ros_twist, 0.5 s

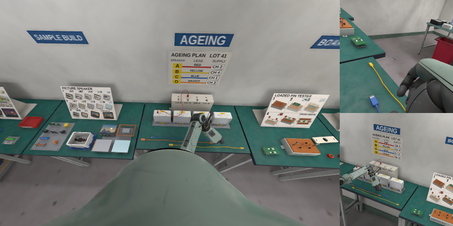R 449 -358 857, 21 -36 -91, -84 -53 2, 17, tips 22 31 129, 23 82 130, 8 53 89, -14 48 79. Base. Camera 102 -1 1676, 58 -1 -81, -2 -100 0

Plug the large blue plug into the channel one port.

twist: {linear: {x: 0.006, y: -0.051, z: -0.065}, angular: {x: -0.07, y: -0.04, z: -0.93}}
gripper: {position: 0.018}
thumb: {thumb_x: 0.000, thumb_y: 0.000, thumb_z: 0.000}
index: {index_x: 0.000, index_y: 0.000, index_z: 0.000}
middle: {middle_x: 0.000, middle_y: 0.000, middle_z: 0.000}
ring: {ring_x: 0.000, ring_y: 0.000, ring_z: 0.000}
cmd_vel: {linear: {x: 0.000, y: 0.000}, angular: {z: 0.000}}
